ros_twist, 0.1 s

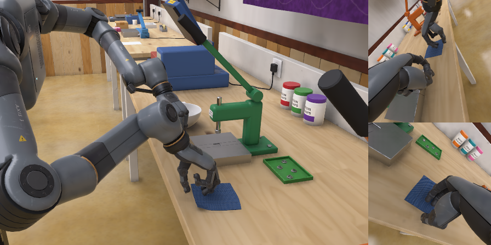R 485 -195 26, -8 1 -100, 99 -15 -8, 28, tips 17 25 123, 26 69 124, 6 69 124, -13 40 67. L 479 30 70, 4 -10 -99, -42 90 -11, 0, tips 35 -77 94, 30 -110 120, 6 -40 65, -13 -37 60. Camera 257 -935 524, 24 89 -38, 97 -26 0

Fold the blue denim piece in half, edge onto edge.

right_twist: {linear: {x: 0.000, y: 0.000, z: -0.021}, angular: {x: 0.00, y: 0.00, z: 0.00}}
right_gripper: {position: 0.028}
right_thumb: {thumb_x: 0.000, thumb_y: 0.000, thumb_z: 0.000}
right_index: {index_x: 0.000, index_y: 0.000, index_z: 0.000}
right_middle: {middle_x: 0.000, middle_y: 0.000, middle_z: 0.000}
right_ring: {ring_x: 0.000, ring_y: 0.000, ring_z: 0.000}
left_twist: {linear: {x: 0.000, y: 0.000, z: 0.000}, angular: {x: 0.00, y: 0.00, z: 0.00}}
left_gripper: {position: 0.000}
left_thumb: {thumb_x: 0.000, thumb_y: 0.000, thumb_z: 0.000}
left_index: {index_x: 0.000, index_y: 0.000, index_z: 0.000}
left_middle: {middle_x: 0.000, middle_y: 0.000, middle_z: 0.000}
left_ring: {ring_x: 0.000, ring_y: 0.000, ring_z: 0.000}
